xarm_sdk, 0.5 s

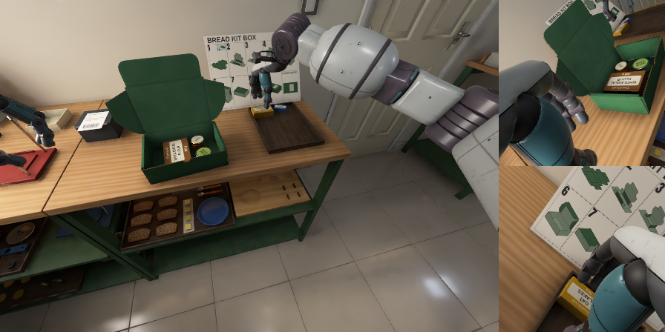R 894 -221 965, -1 0 -100, 98 18 -1, 65, tips 21 16 153, 30 100 155, 6 102 154. L 629 361 1056, 13 -11 -98, -76 63 -17, 36, tips 21 -30 153, 30 -87 154, 6 -86 154. Base. Camera 233 -18 1321, 67 -16 -73, -23 -97 0
right.set_servo_cartesian([893.8, -221.4, 965.0, -179.6, 0.1, 100.2])
right.set_gripper_position(463)
right.move_thumb(21.4, 16.0, 153.0)
right.move_index(29.7, 100.4, 154.6)
right.move_middle(5.9, 102.1, 154.4)
left.set_servo_cartesian([628.9, 360.8, 1056.5, -169.9, -0.1, -129.5])
left.set_gripper_position(261)
left.move_thumb(20.8, -29.8, 152.9)
left.move_index(29.6, -87.1, 154.2)
left.move_middle(5.8, -86.3, 154.1)
base.move(0.0, 0.0, 0.0)

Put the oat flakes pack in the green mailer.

right.set_servo_cartesian([949.5, -243.0, 919.1, -179.9, 0.0, 90.9])
right.set_gripper_position(467)
right.move_thumb(21.6, 15.0, 153.3)
right.move_index(29.7, 101.3, 154.6)
right.move_middle(5.9, 100.1, 154.4)
left.set_servo_cartesian([628.6, 360.7, 1056.7, -169.9, -0.2, -129.5])
left.set_gripper_position(262)
left.move_thumb(21.0, -29.6, 152.9)
left.move_index(29.6, -87.3, 154.2)
left.move_middle(5.9, -85.6, 154.0)
base.move(-0.1, 0.1, 0.0)
